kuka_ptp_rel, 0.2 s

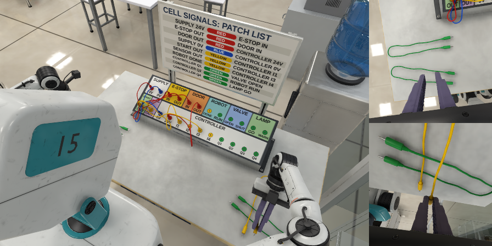R joints 101 48 -127 74 -61 104 16, 363 -391 60, -66 -1 -76, 3 -100 -1, 10. L joints 123 85 -108 116 94 -94 -149, 397 412 182, 17 0 -98, 0 -100 0, 23. Torso joints 342. Base. Camera 15 -272 981, 55 29 -79, 47 -88 0

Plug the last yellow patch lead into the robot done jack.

R: PTP_REL {A1 5.90, A2 3.46, A3 3.41, A4 4.03, A5 3.03, A6 3.43, A7 1.98}
R: GRIP(0.2)
